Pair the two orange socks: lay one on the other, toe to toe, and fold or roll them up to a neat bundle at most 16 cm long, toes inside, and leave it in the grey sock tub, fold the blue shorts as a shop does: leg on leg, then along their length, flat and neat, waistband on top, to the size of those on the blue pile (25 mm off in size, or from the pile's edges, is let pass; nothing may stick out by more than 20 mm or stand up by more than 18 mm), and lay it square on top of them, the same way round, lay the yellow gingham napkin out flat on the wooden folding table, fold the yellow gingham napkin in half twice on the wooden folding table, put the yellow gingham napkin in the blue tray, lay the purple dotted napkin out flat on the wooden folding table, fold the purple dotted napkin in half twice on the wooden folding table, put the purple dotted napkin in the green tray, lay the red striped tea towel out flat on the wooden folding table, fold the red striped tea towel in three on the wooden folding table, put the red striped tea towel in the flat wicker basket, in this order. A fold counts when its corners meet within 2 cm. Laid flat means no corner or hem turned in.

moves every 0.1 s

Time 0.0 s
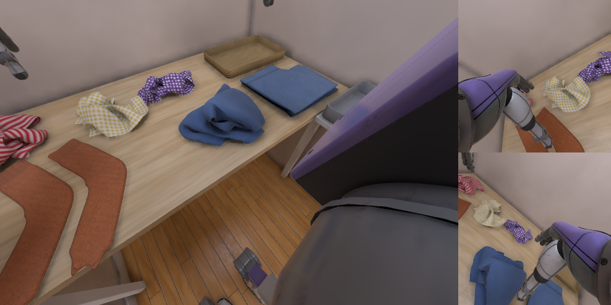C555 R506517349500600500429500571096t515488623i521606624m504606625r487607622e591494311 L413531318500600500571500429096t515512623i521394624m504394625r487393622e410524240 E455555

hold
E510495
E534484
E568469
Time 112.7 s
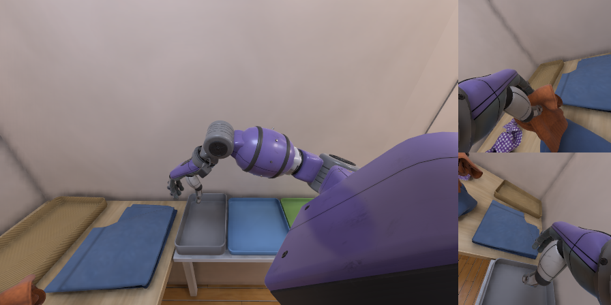C528 R469586340500600500405500531055t515512624i521582625m504582625r487583622e562560330 L408587273483597517571524434011t520458622i520432625m504434624r488439621e426596191 E448529

B500488445
B500486436
B501485430
B501483425
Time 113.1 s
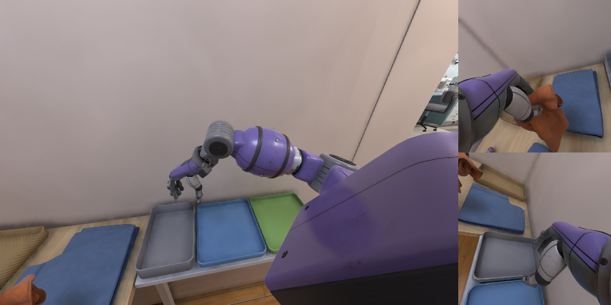C528 R469586340500600500405500531055t515512624i521582625m504582625r487583622e560560331 L408587273483597517571524434010t520458622i520432625m504434624r488439621e426596190 E448529

B501482422
B500482421
B500483423
B500484425
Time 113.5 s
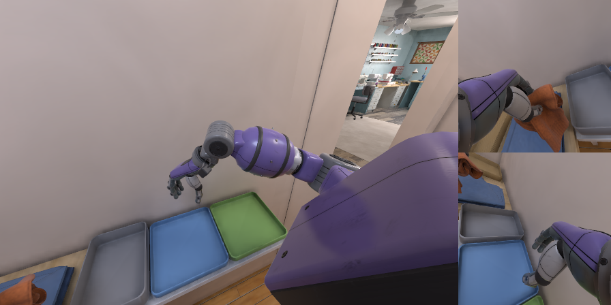C528 R469586340500600500405500531055t515512624i521582625m504582625r487583622e560560331 L408587273483597516571524434010t520458622i520432625m504434624r488439621e426596190 E448529

B501485430
B501486434
B501488443
B500490453
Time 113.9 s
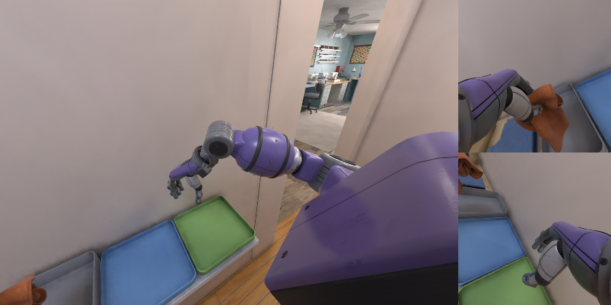C528 R469586340500600500405500531055t515512624i521582625m504582625r487583622e561560330 L408587273483597516571524434010t520458622i520432625m504434624r488439621e426596191 E448529

B500492464
B500494475
B501497486
hold
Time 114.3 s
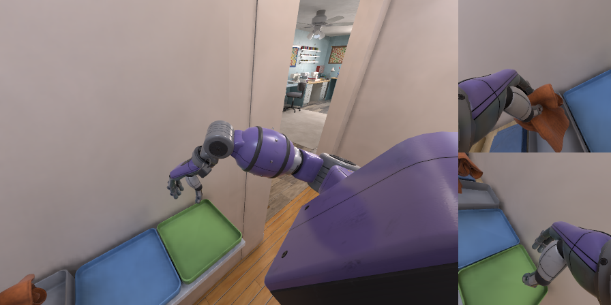C528 R469586340500600500405500531055t515512624i521582625m504582625r487583622e563560330 L408587273483597516571524434010t520458622i520432625m504434624r488439621e426596193 E448529

hold
hold
hold
hold
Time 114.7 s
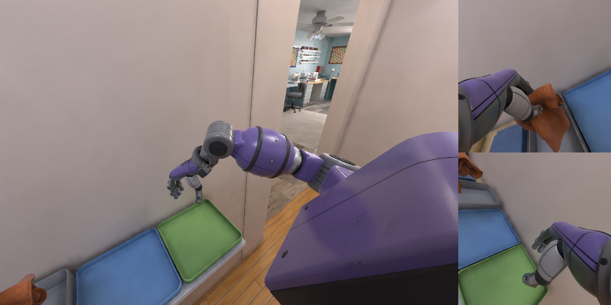C528 R469586340500600500405500531055t515512624i521582625m504582625r487583622e564560330 L408587273483597517571524434010t520458622i520432625m504434624r488439621e426596193 E448529

hold
hold
hold
E501501
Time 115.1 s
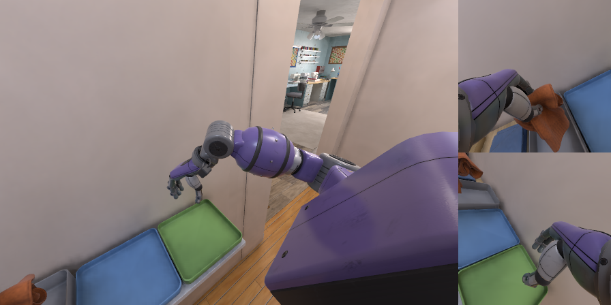C528 R469586340500600500405500531055t515512624i521582625m504582625r487583622e564560330 L408587273483597517571524434010t520458622i520432625m504434624r488439621e426596193 E448529

E515510
E543529
E577552
E608572
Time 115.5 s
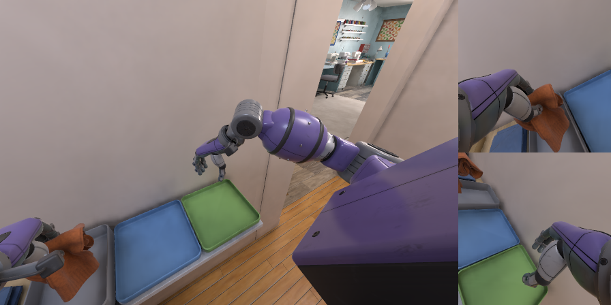C536 R492583345500600500413500550055t515512624i521582625m504582625r487583622e583557316 L419584292486597520556524421010t520458622i520432625m504434624r488439621e421593210 E460536

E627585
E632588
E622581
E596564
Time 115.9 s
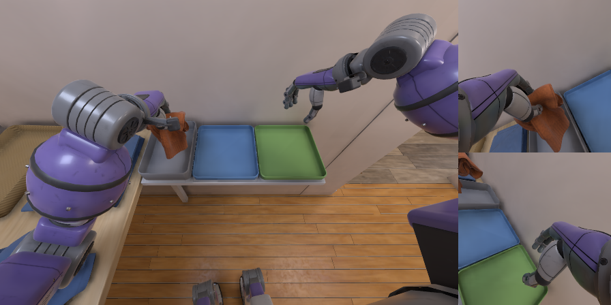C557 R555576337500600500452500588055t515512624i521582625m504582625r487583622e617549265 L464576329499597524507524403010t520458622i520432625m504434624r488439621e423586259 E491557

E560540
hold
hold
hold
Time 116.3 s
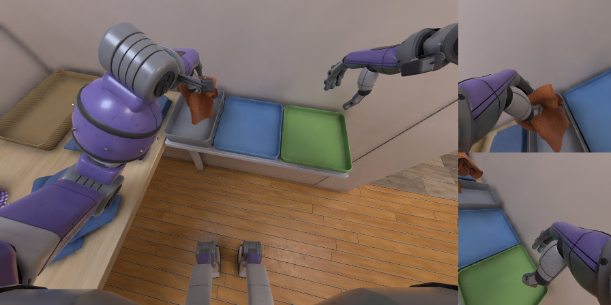C563 R570574330500600500465500594055t515512624i521582625m504582625r487583622e621547249 L479574335502597524492524403010t520458622i520432625m504434624r488439621e428584272 E500563

hold
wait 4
L499504508
L497508517500501500500
L496513528500502500500
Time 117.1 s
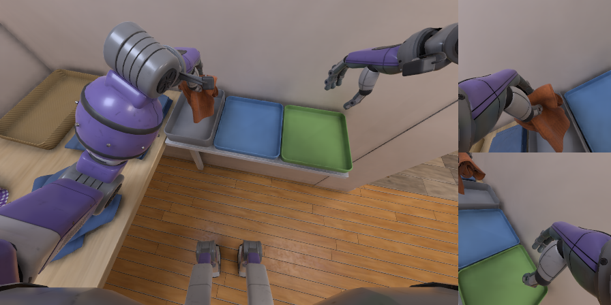C563 R570574330500600500466500594055t515512624i521582625m504582625r487583622e621547249 L479576339502597524491524403010t520458622i520432625m504434624r488439621e428584272 E500563

L495516535500502500500
L495518535500502500500
L496518531
L498517524501501500500
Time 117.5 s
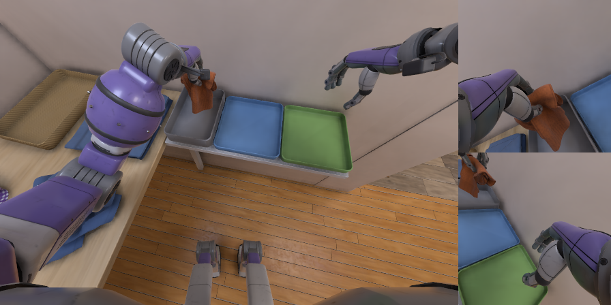C563 R570574330500600500466500594055t515512624i521582625m504582625r487583622e621547249 L477584353503597523489523403010t520458622i520432625m504434624r488439621e428583274 E500563

L499517517500501500500
L500517512
L500516508
L501516506499500500500
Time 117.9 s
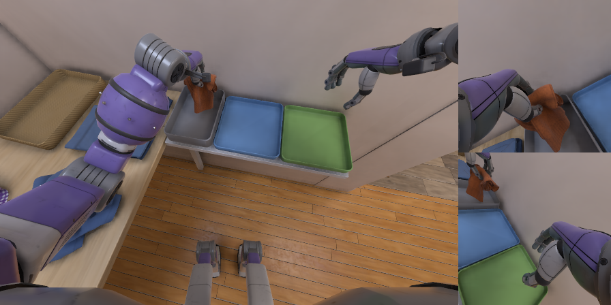C563 R570574330500600500466500594055t515512624i521582625m504582625r487583622e621547249 L477591359503597522488523403010t520458622i520432625m504434624r488439621e429583273 E500563

L501516506
L500515505499500500500
L500515502
L499513498499500500500
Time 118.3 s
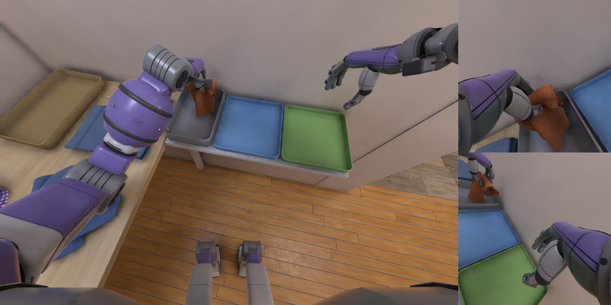C563 R570574330500600500466500594055t515512624i521582625m504582625r487583622e621547249 L477598361503598521488521403010t520458622i520432625m504434624r488439621e430585272 E500563

L499511494498500500500
L498510492
L498509491499501500500
L498509491499501500500
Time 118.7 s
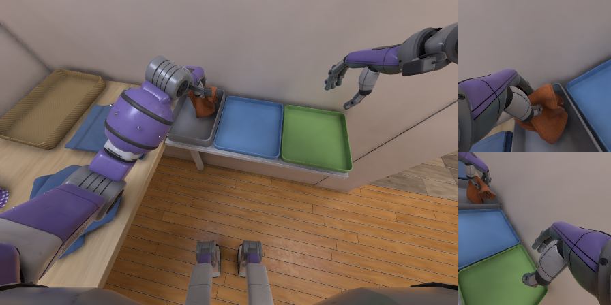C563 R570574330500600500466500594055t515512624i521582625m504582625r487583622e621547249 L476602358503598519488519403010t520458622i520432625m504434624r488439621e429586269 E500563

L499509491498500501500
L499509491
L499508491499500500500
L498508490499500500500
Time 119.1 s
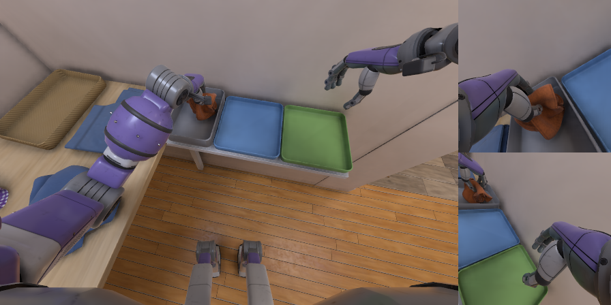C563 R570574330500600500466500594055t515512624i521582625m504582625r487583622e621547249 L475606354502599517488517402010t520458622i520432625m504434624r488439621e427588266 E500563

L498508489498500500500e493501493
L498508490
L497507490499500500500
L498508489498500500500
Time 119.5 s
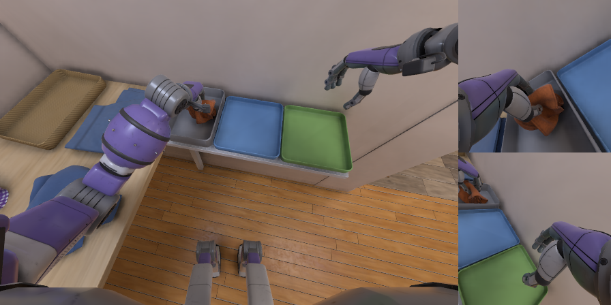C563 R570574330500600500466500594055t515512624i521582625m504582625r487583622e621547249 L475609349502599515488515402010t520458622i520432625m504434624r488439621e425589262 E500563

L498508490
L499508491498500500500
L498507492
L498507493498500501500
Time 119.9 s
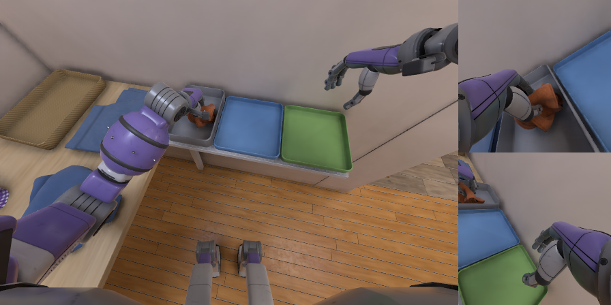C563 R570574330500600500466500594055t515512624i521582625m504582625r487583622e621547249 L474612345502599513488513402010t520458622i520432625m504434624r488439621e424590259 E500563

L498508493498500501500
L499507494498501500500
L499505495
L499503497499500500500i501516496
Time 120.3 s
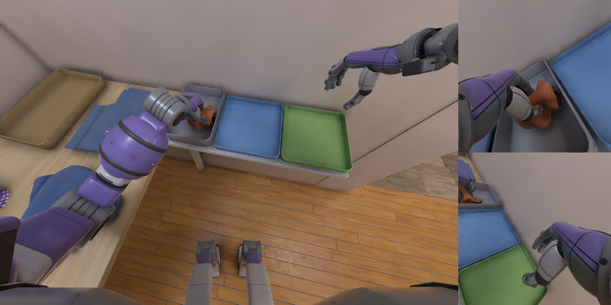C563 R570574330500600500466500594055t515512624i521582625m504582625r487583622e621547249 L473615343502599511488511401010t520458622i520432625m504434624r488439621e423590258 E500563

hold
Lt498480490
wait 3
L500502498
L500502496
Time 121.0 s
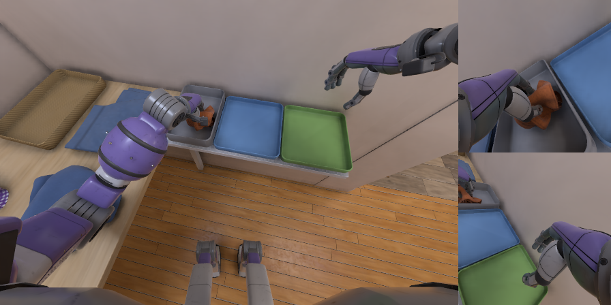C563 R570574330500600500466500594055t515512624i521582625m504582625r487583622e621547249 L473614342502599511488511401010t520458622i521432625m505434624r488439621e423590257 E500563

L500501495
L499501494
L499501495m500506498r500502500
L499501496
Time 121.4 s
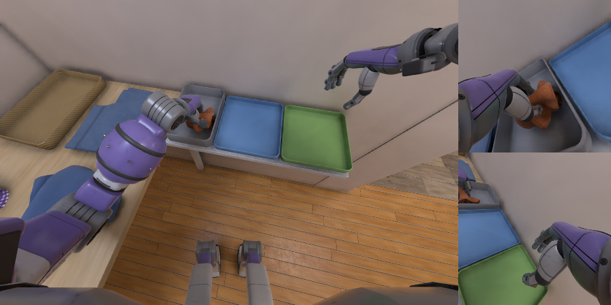C563 R570574330500600500466500594055t515512624i521582625m504582625r487583622e621547249 L473614340502599511488511401010t520458622i521432625m504434624r487439621e422591256 E500563

L500501497r500501500
Lr500499500
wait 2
Lr500502499
L500501499t498484493i500513497m500503499r500499500
